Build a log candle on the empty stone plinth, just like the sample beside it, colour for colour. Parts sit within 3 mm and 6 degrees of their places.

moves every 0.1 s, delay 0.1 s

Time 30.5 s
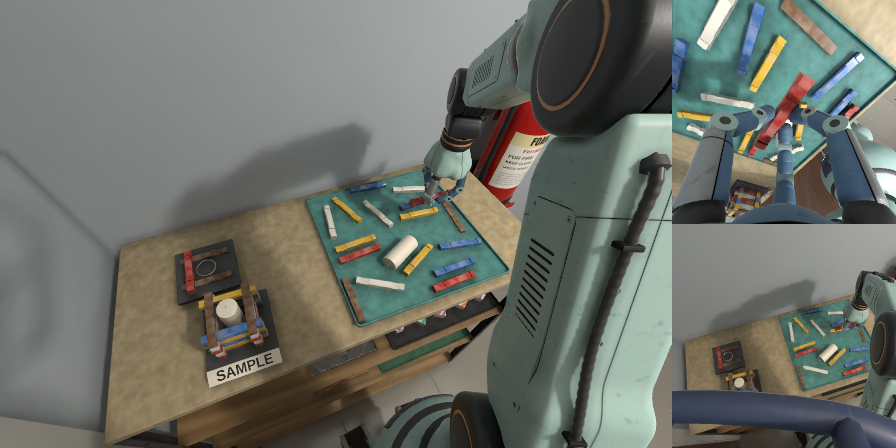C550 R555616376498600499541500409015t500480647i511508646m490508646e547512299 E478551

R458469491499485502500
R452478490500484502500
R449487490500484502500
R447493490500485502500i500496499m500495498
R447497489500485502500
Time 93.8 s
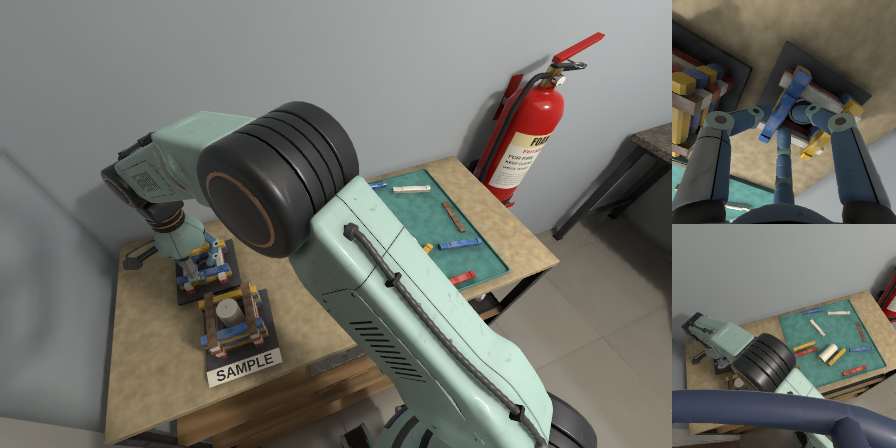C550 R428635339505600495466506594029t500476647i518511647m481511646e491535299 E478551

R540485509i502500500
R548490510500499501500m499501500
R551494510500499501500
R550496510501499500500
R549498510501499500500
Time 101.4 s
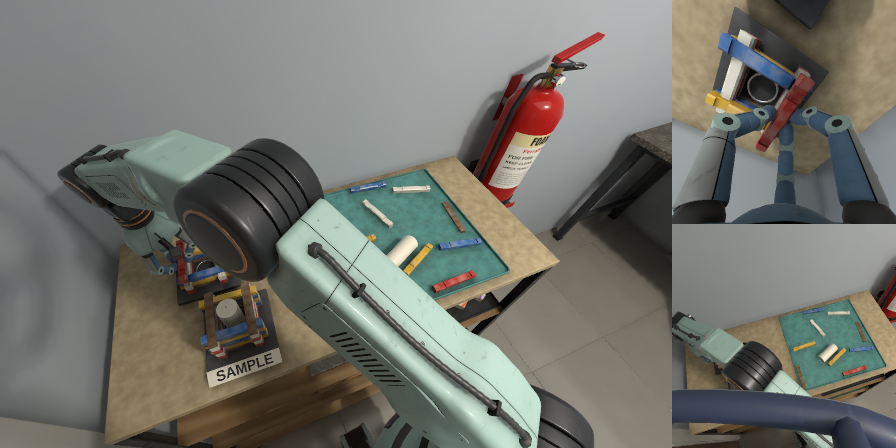C550 R413636341506600503408507462015t500482647i511509645m490509645e481546299 E478551

R500500500
hold
R500501500
R500502501499501499500
R500503501498501498500
R500505500499500499500
R500506500
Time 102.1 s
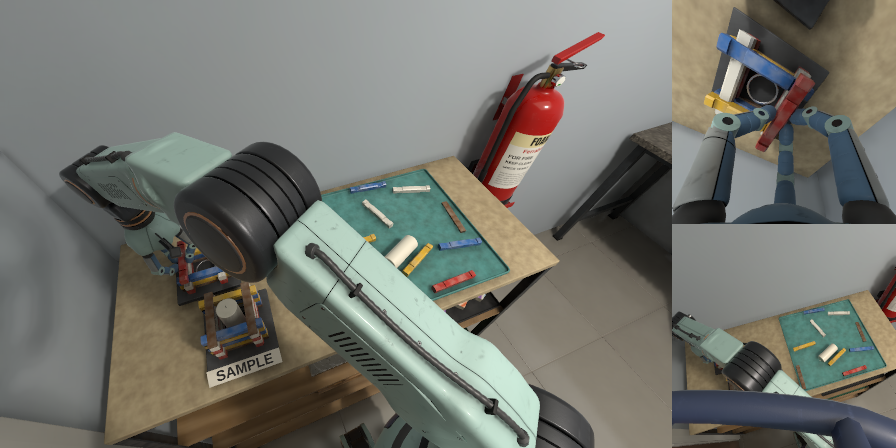C550 R413637341507600501407507463015t500482647i511509645m490509645e480548300 E478551

R500505499
R500504500
R500504500
hold
hold
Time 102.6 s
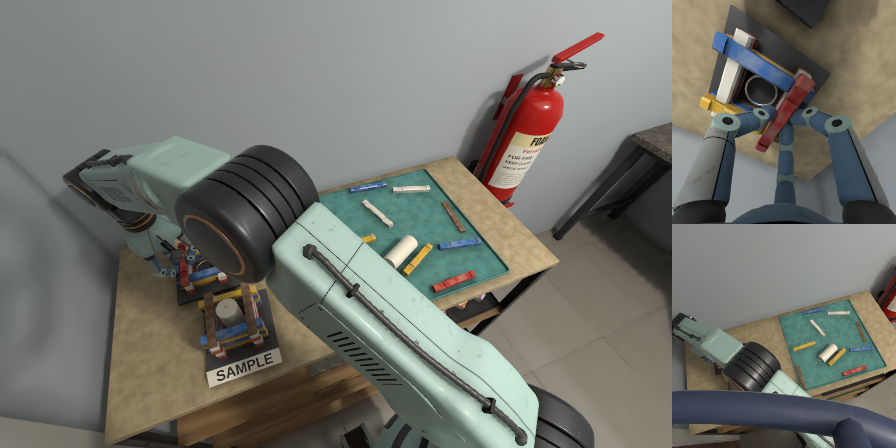C550 R413638341507600502407507463015t500482647i511509644m490509644e480549300 E478551

R501503499
Ri499496499m502495499
R501504499
R501504500
hold
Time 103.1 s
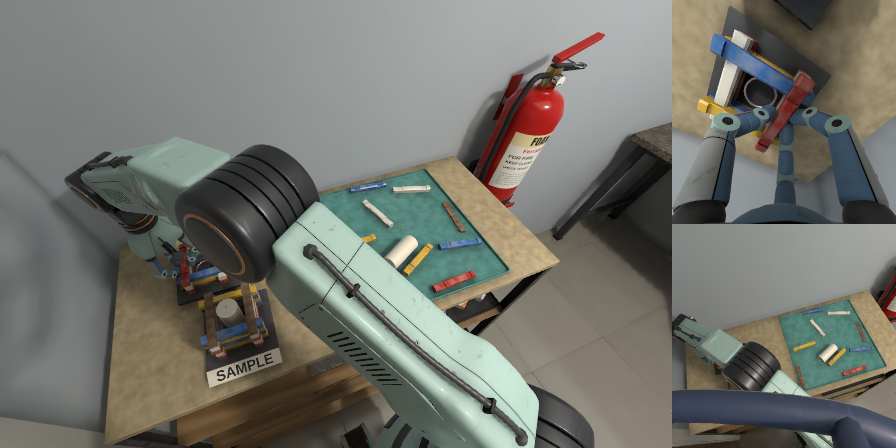C550 R413639341507600502407507463015t500482647i511509645m490509645e480548300 E478551

hold
R500502500t500505498i499497499m502496499
R500503500t500502500i500499500m501499500
Rt500499500i501501500m499501500
R499501500t500497500i503502500m497501500
R499498500t500495499i505502500m495502500
R500494500
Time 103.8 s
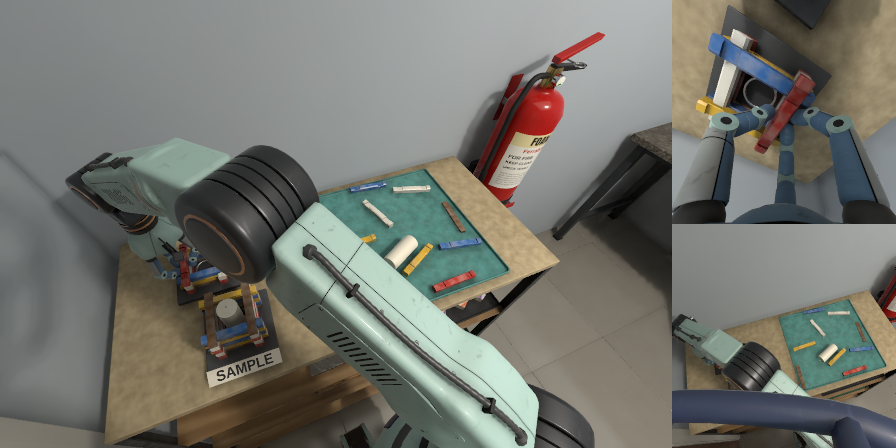C550 R413639341507600502407507463021t500478647i513511644m488511645e480549300 E478551

R501487500t500498500i503501501m495502501
R504481501500501500500i503500501m495501501
R514476501500506500500i504500501m495500501
R527474501501510500500i504500501m496500501
R541478500501513501500i503500501
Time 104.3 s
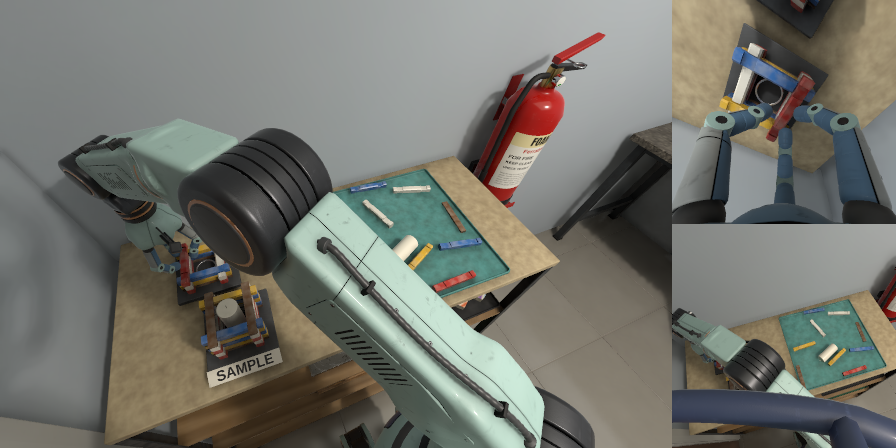C550 R422627341507600502404507473030t500476647i519512646m481512646e486540298 E478551

R551486499501514501500
R553492498500514500500
R553496499500515500500m499500500
R555500499500515500500
R557501498500515500500
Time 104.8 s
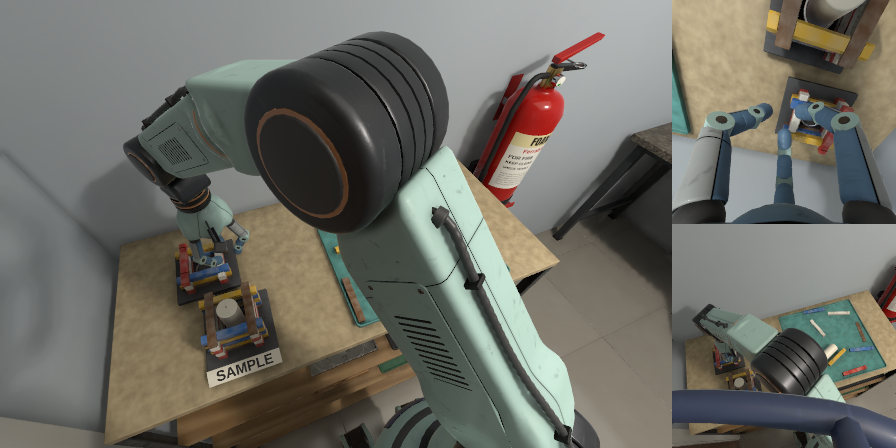C550 R448625341505600501400505498031t500476647i520512646m480512646e506521295 E478551

R557501498501515500500
R556500498501515500500
R554499498500515500500
R554499499500515500500
R555499500500515500500
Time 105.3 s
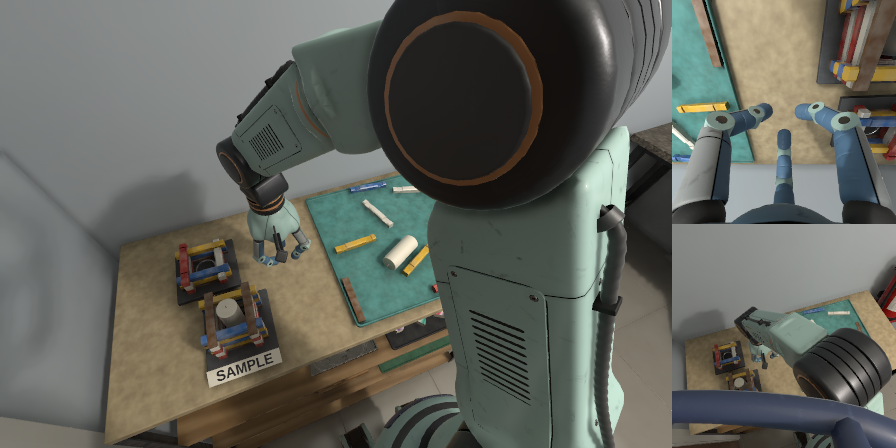C550 R478625340504600501404503526031t500476647i520512646m480512646e524511288 E478551

R555499500500515500500
R556500500500515500500
R556501500500514500500
R555500501501514500500
R555499500501515499500
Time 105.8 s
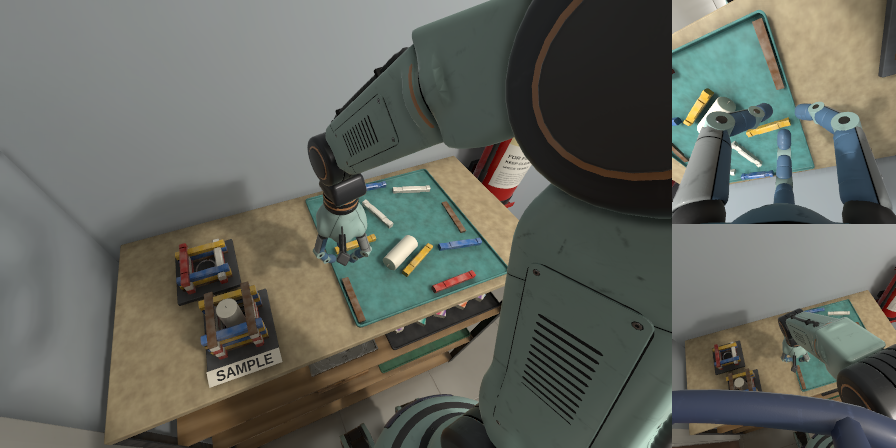C550 R509625340502600501414501552031t500476647i520512646m480512646e537505281 E478551

R555499499500515499500
R553499499500515500500
R554499500500515500500
R554500500500515500500
R555503500500515499500
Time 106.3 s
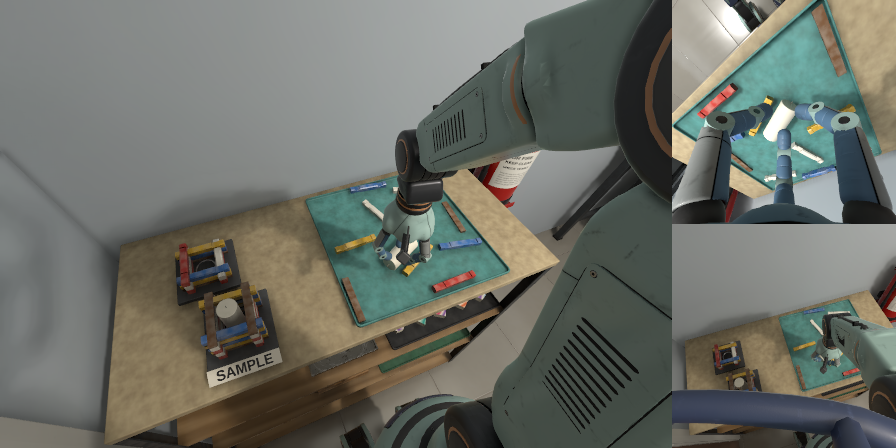C550 R538624340500600501433500574031t500476647i520512646m480512646e543503276 E478551

R556507499500515499500
R552515499500514500500
R547523499500514499500
R535529499500513499500
R523533500500511499500
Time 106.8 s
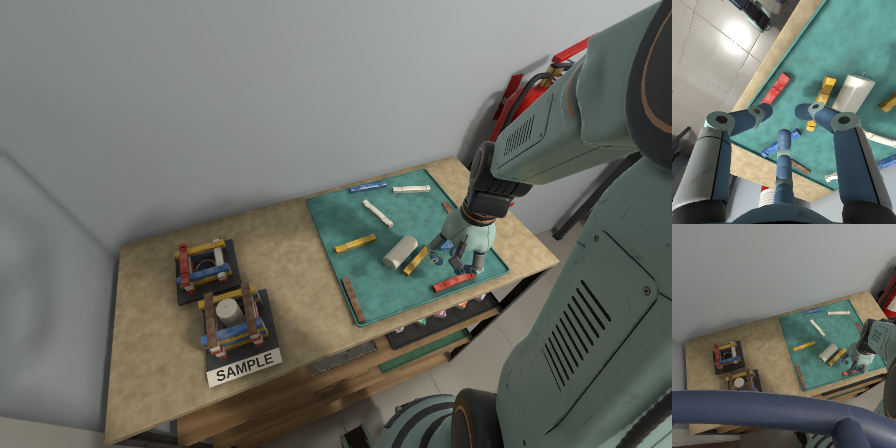C550 R564634339500600500455500589031t500476647i520512646m480512646e549506285 E478551

R512529501500508499500
R504520501500504499500
R500510501
R500503500500500500500
R500500500
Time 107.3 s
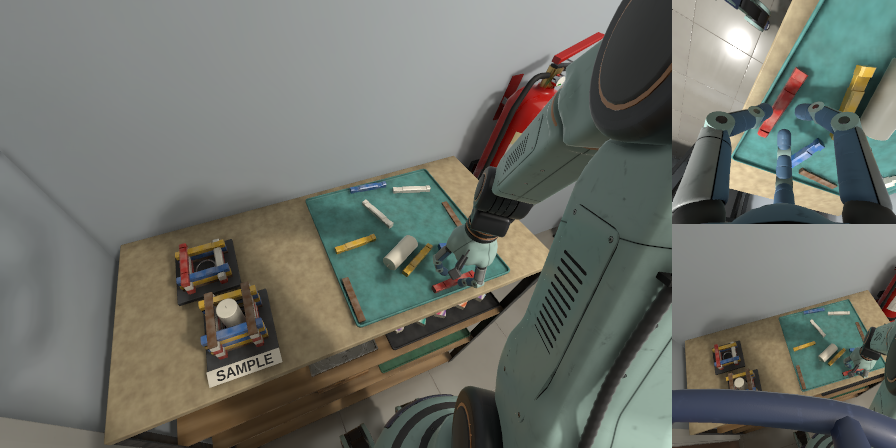C550 R568643339500600500462500593031t500476647i520512646m480512646e551509293 E478551

hold
Rt500499499i502501500m498501500
R500503501
R501505501t500499500
R501507501
R500508501
